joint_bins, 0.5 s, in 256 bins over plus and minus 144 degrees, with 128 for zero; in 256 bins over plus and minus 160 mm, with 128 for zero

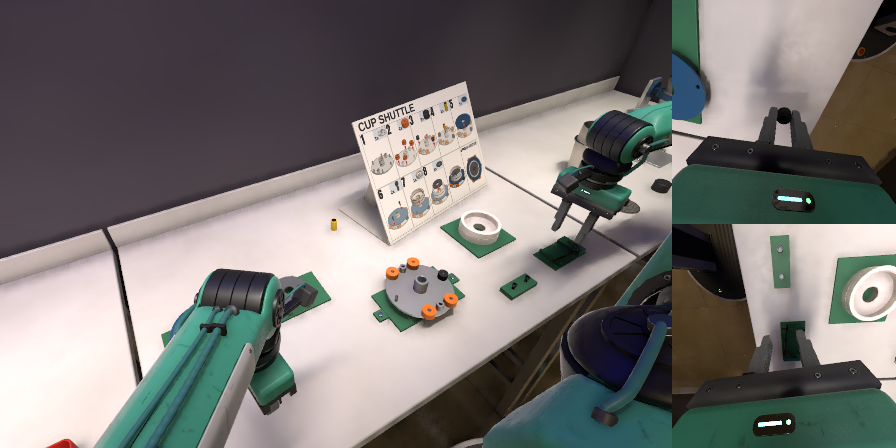R joints 83 56 -90 141 -97 90 -14, 360 -201 980, 0 0 -100, 98 17 0, 36. L joints 64 99 -79 132 83 -77 -45, 343 459 946, 0 0 -100, -98 -17 0, 20. Torso joints 663. Base. Camera 78 487 1471, 68 -36 -64, -47 -88 0

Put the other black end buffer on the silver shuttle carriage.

128 128 128 128 128 128 128 84 129 112 131 129 126 120 144 33 128 128 128 128
